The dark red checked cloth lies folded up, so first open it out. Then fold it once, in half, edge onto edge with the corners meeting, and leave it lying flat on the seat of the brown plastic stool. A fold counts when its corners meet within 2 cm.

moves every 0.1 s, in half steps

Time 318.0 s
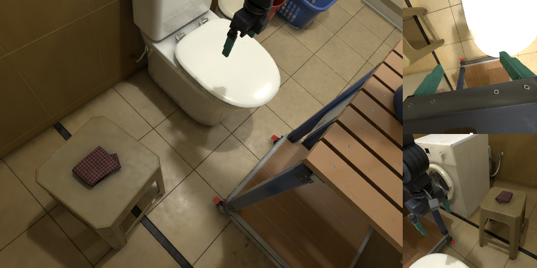C564 R560648389500600500569500572110e596470371

R500500500500500500493
R479510484497500503500
R446528458490498508486
R417546436483496514500
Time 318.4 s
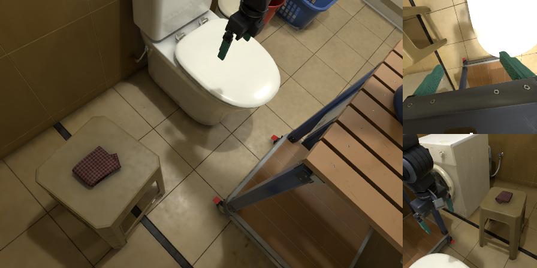C564 R555650385498600497569504573107e595472372

R403554424479494517480
R395556420478494519500
R394554418478494519493
R394554418478494519500
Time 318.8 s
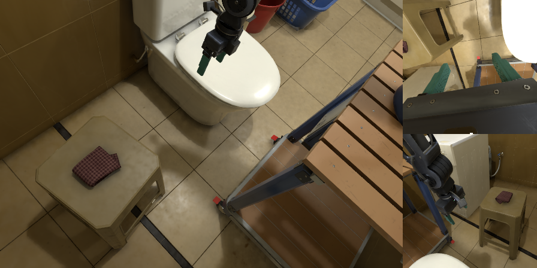C564 R538660372488598485565519574083e590483383

R394554418477494518493
R396554418477494518500
R395554420477494518493
R396554418478494519500
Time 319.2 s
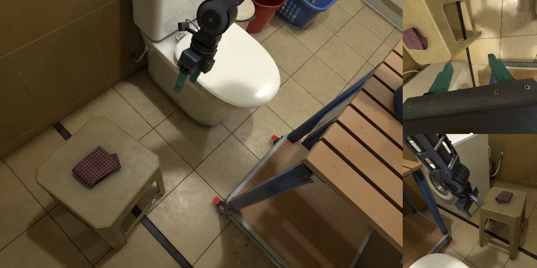C564 R521669359480594472560534572069e584498395

R396554418478496519493
R396554418478496519500
R396554418478496519493
R396554418478494519500
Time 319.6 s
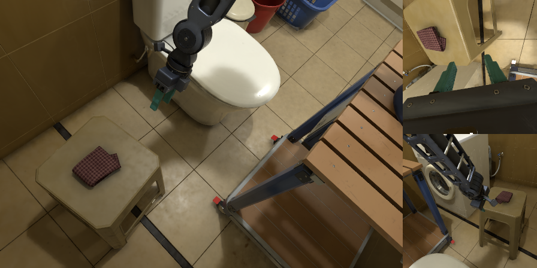C564 R504678346472588461554548569055e578517404

R396554418478494519494
R395552420478494519500
R395552420477494518493
R395552420477494518500
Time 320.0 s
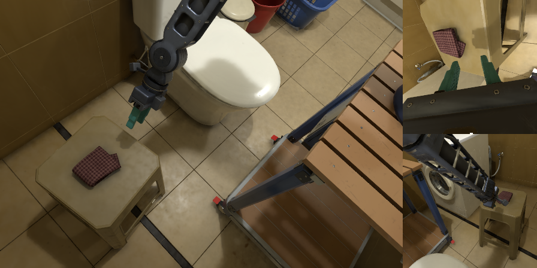C564 R487686332465579449546561564042e573541410

R397554421477496518500
R419542435482496516500
R450526460
hold
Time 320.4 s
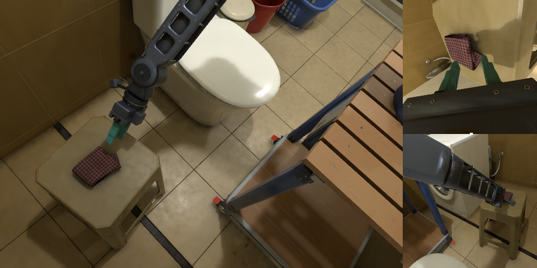C564 R474693323461571442540570559042e570564412

hold
hold
hold
R492518488
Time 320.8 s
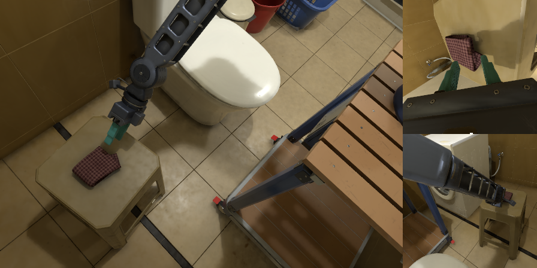C564 R474693323461571441540571559042e570565412

R482536477
R474550464
R471548463
R472536459
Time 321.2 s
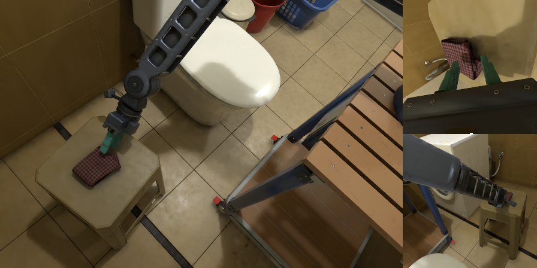C564 R470700317461571441539571559042e567572407

R472522459500502500480
R482512472
R490506487500500500460
R499504502500500500461
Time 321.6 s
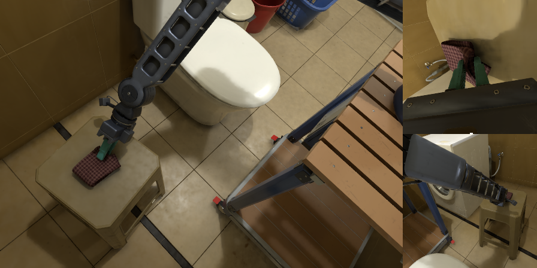C564 R467703313460571441540571558008e563575402

R502504505
R504504506
hold
hold
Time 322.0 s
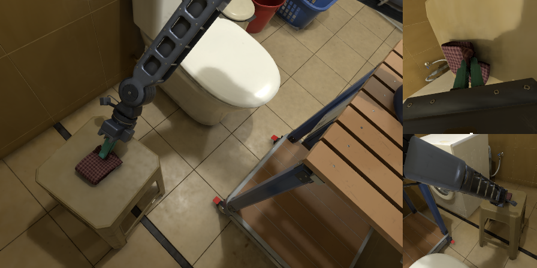C564 R467703314460571441540571558006e564576403

R502500501
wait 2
R500478500512500492500
R499454497524500485500e449362403
R497430497537500477500e434306348
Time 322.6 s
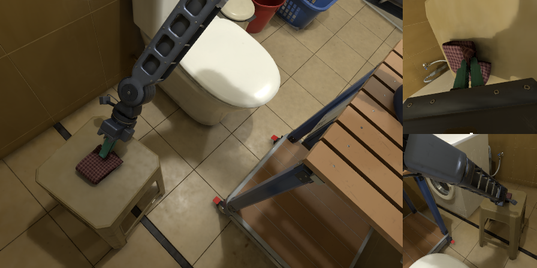C564 R468700314463574445542567561006e561567398

R497424497540500474500e439300313
R496418498541500472500e454312295
R496414498543500473500e469334286
R496412500544500471500e484358287
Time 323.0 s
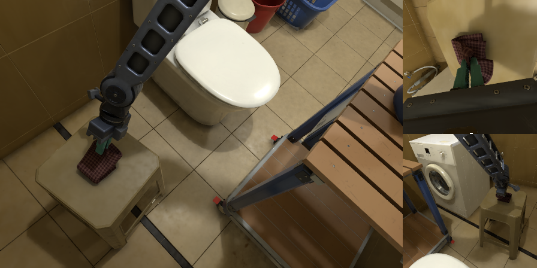C564 R468688313475589462550545574006e552537369

R498412499544500471500e496384294
R499414502544500471500e504408309
R502416505541500472500e513428328
R509416515539502476500e519440360
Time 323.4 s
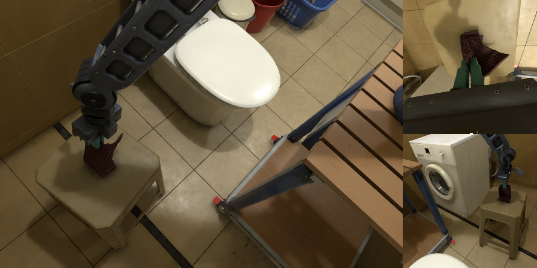C564 R467674313490598484555519581006e552520338

R519416526534504478500e523444394
R535418544524508485500
R550424564513510490500
R563432579506512496500
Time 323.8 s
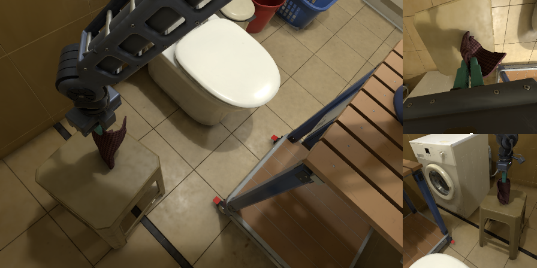C564 R472661319499600499559501581006e557510326

R568438583501512498500
R551456562501508498500
hold
R510494511501502498500
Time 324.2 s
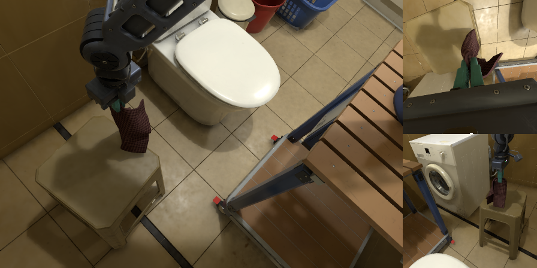C564 R481653330499600499563501578006e563499332

hold
hold
hold
R492526488
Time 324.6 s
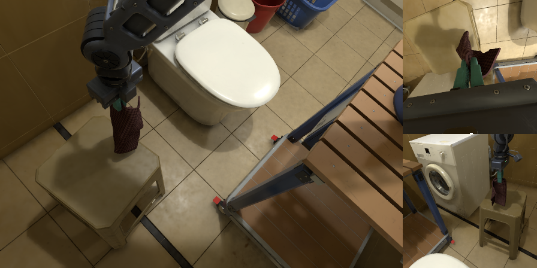C564 R482653331500600500563501578006e563499332

R484554477
R474580464
R469584457
R462582448
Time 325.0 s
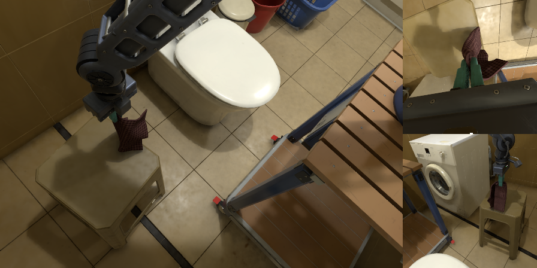C564 R478663326500600500563500578006e558508329

R458580442
R454578436
R452578437
R452576437
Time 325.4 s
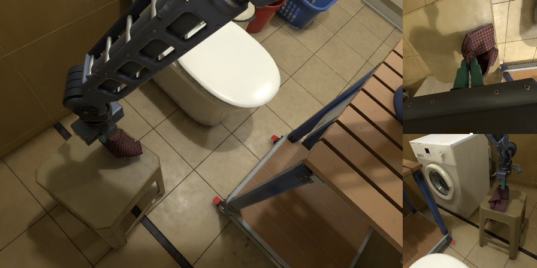C564 R471677316500600500563500578006e552522322

R453574439
R455572443
R457568444
R459568444
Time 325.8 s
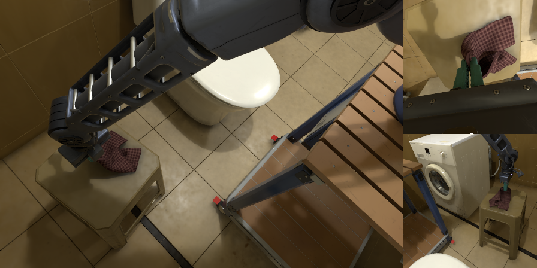C564 R463689306500600500563500578006e547538316

R458566446
R459566444
R461562450
R472544464
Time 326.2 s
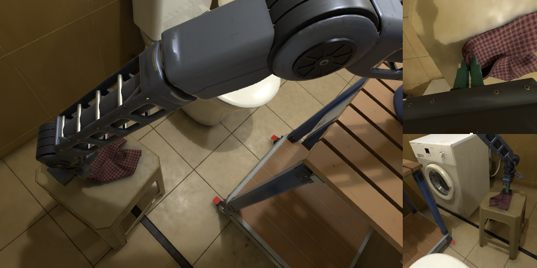C564 R456700297500600500563500578006e545554311

R485524480
hold
hold
hold
R502500501500500500521
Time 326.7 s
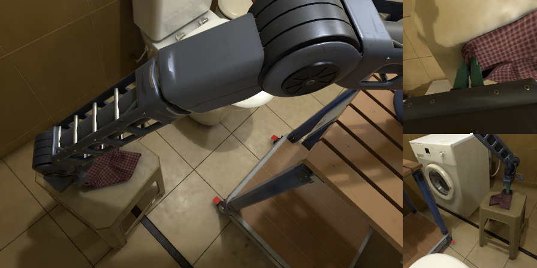C564 R454703295500600500563501578006e545558309

hold
hold
hold
hold
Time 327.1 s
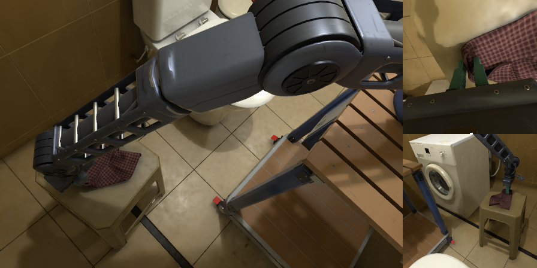C564 R454703295500600500563501578026e544558309

hold
R500498500
R497476501501498498500
R497448501501494498500
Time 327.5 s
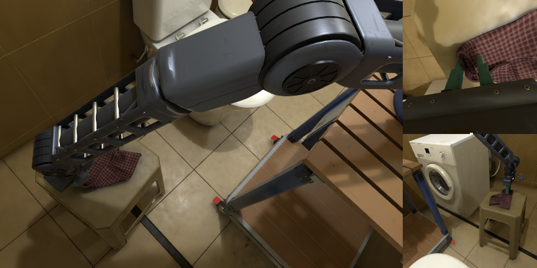C564 R454701295500600500563500578027e545558309

R498442504502482501500
R504458511502470501504
R511482516503460499500
R511490520501456498500
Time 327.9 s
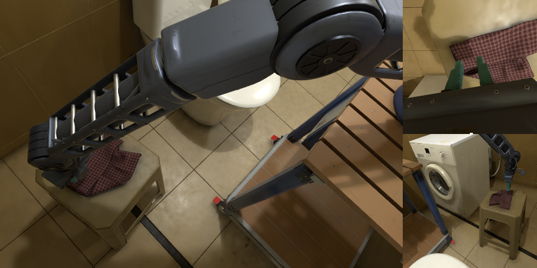C564 R455695297500600501549499587027e545551311

R513494521501454498500
R514496524500454500500
R512496523502454501500
R514496524502454501500
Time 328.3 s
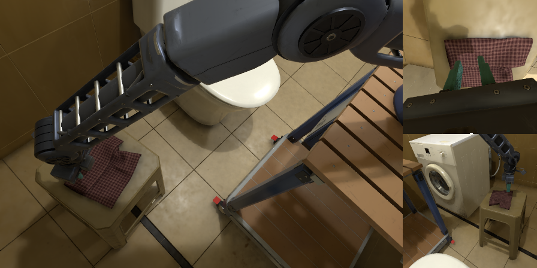C564 R457694301500600501524499597031e545548316

R511496525503454499500
R513496525503454499500
R514496524503454499500
R514496524503454499504
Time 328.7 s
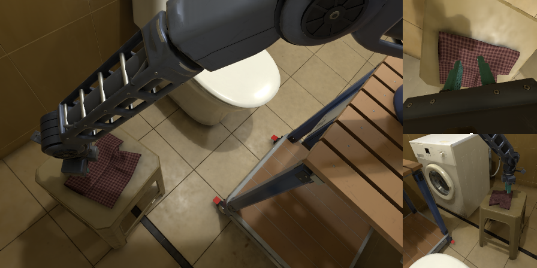C564 R459693304499600503497497600031e545545320

R514496524501454498500
R514496524501456498500
R510496517500466500500
hold
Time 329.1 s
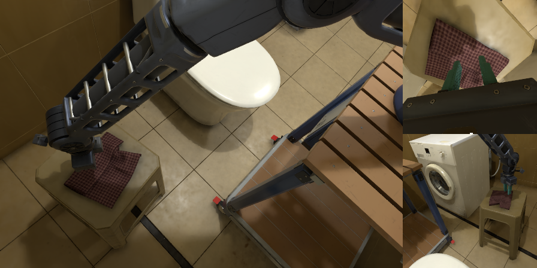C564 R461693308499600503474497597035e545543325

R502500505500494500497
R500500500
hold
hold
hold
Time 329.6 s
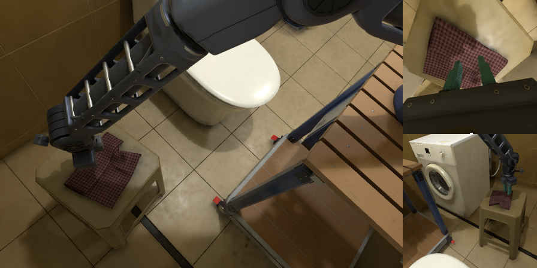C564 R461693308499600503473497596032e545543326

hold
R521500503507488508500
R541500505516478514503
R559498505522468519500
R563498506524466520505
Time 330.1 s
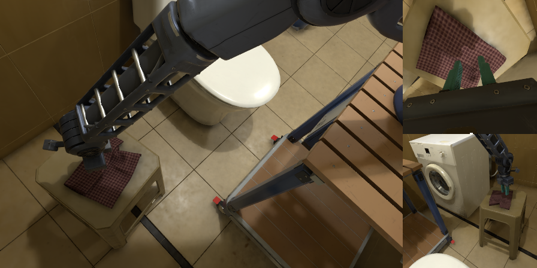C564 R466693309493599509464489593033e547537320

R563498506523466521500
R563498506523466521500
R565498507523466521500
R564496504524466520503
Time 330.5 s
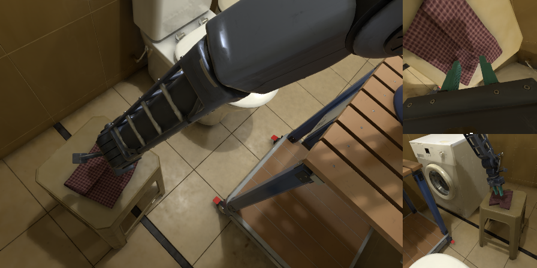C564 R477693310478596519449472581037e553528300

R561498505522468519500
R557496504522468519500
R557496506520470518500
R556496503522470519500
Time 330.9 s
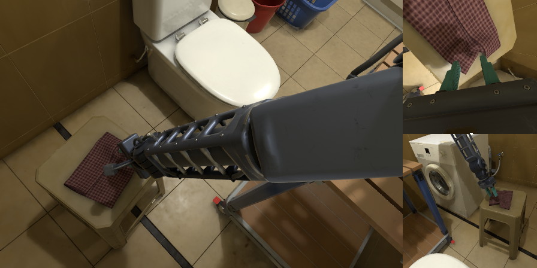C564 R487693311464590525439457566040e563531270

R551500503522470519500
R546506501523468521505
R533516504523466521500
R518530504525464522500
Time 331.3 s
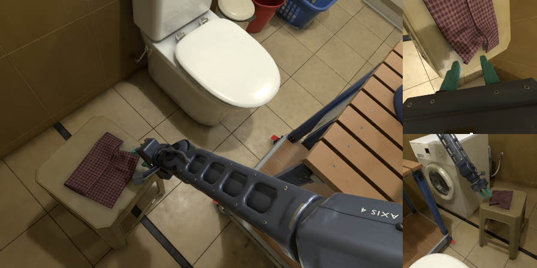C564 R495694311450582528434443549040e581549238

R500538504523466521500
R486544507520470520497
R474538510515478515500
R462530516
